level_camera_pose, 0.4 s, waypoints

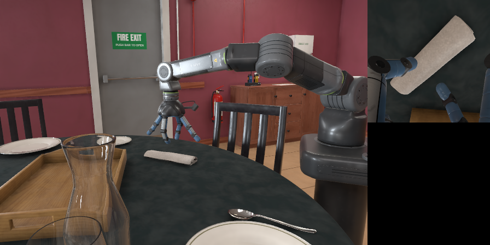R -50 262 951, 0 100 -1, -50 -1 -87, 45, tips 0 -34 147, 110 0 133, 0 28 147, -110 0 133. Camera 347, 0 21 98, 100 2 0
R488566488500600499450499413045t500500500i500500500m500500500r500500500

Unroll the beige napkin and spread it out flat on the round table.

R488566488500600499451500413036t500506500i503500497m500498500r497500497
